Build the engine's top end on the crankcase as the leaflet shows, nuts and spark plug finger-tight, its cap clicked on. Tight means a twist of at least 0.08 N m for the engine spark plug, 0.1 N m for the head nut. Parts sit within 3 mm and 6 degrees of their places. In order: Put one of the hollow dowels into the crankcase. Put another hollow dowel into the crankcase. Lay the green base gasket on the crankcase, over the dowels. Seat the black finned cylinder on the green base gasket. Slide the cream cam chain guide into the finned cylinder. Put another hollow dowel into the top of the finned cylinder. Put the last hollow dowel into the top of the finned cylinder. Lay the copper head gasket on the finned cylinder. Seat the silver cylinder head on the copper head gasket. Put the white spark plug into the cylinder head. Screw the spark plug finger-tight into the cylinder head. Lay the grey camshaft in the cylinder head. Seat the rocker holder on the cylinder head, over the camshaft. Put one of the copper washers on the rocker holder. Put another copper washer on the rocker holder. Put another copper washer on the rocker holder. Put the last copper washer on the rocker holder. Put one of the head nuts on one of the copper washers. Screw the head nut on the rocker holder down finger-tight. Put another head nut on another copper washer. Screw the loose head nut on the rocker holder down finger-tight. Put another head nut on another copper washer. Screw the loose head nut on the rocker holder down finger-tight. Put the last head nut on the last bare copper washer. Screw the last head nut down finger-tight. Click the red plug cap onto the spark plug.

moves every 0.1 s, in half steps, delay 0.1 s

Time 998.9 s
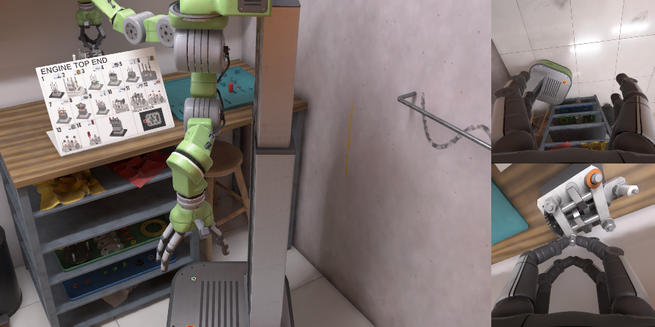C532 R356686751499598518402502482006t517488646i518510646m482504645r482495645e415650696 L474712486500600500408500460126t518574647i518426647m482426647r482574647e476662561

Rt502529483i497460472
R506498500500502500500i497460472
R506498500500512500500i497460472
R508498500502524498500i497460472
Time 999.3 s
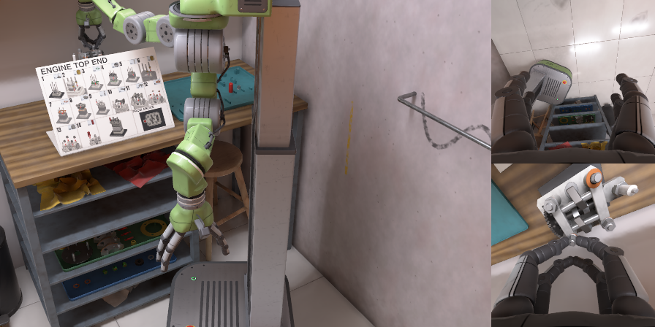C532 R356686751498599517401501483006t517488646i518510646m482504645r482495645e415650697 L474712486500600500408500460126t518574647i518426647m482426647r482574647e476662561

R508498500502528498500i496460472
R508498500500528500500i496460472
R506498500500518500500i496460472
R506498504t500527484i496460472
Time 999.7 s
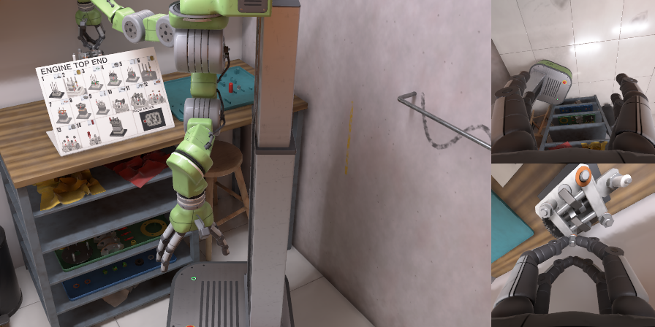C532 R356686751501599517400501501005t519489646i518510646m482504645r482495645e414649696 L474712485500600500408500460126t518574647i518426647m482426647r482574647e476662561

Rt499524486i496459471
Ri496460471
R502500502500500500500t498524486i497460471
Ri497460471
Ri497460471
R504498504i497461472
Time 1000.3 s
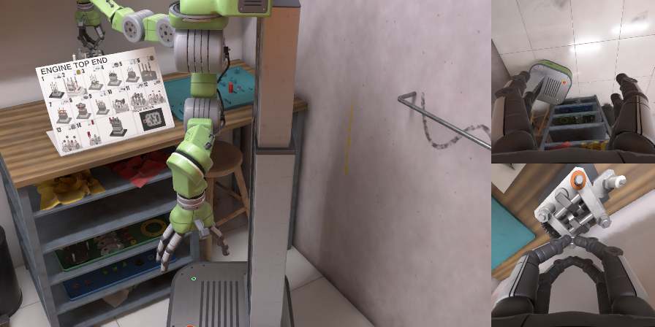C532 R356686750502599517400501504002t520491645i518509646m482504645r482495645e414649696 L475712485500600500408500460126t518574647i518426647m482426647r482574647e476662561

Rt499521489i498465477m500469479r500532478
Rt499509496i499484493m500486493r500515493
Rt500499500i500501500m500499500r500500501
Rt500499500m500501500r500499500
R504500504t500498500i500502500m500501500r500499500
Rt500498500i500501500m500501499r500499499
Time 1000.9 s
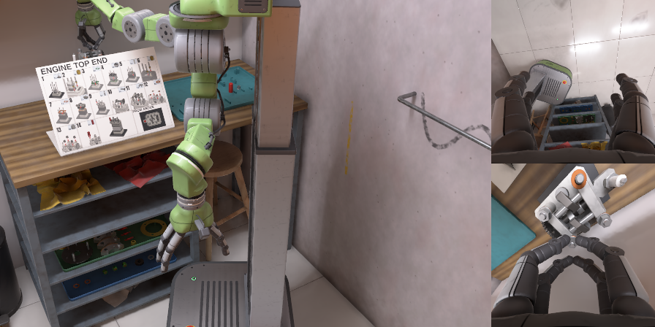C532 R357686751502598517400501504007t521489646i518511646m482507646r482493647e414649696 L474712485500600500408500460126t518574647i518426647m482426647r482574647e476662561

Rt500496499i500503499m500504499r500496499
Rt499493500i500505499m500508500r500491499
Rt498493501i500506500m500509501r500491500
Rt498497501r500493501
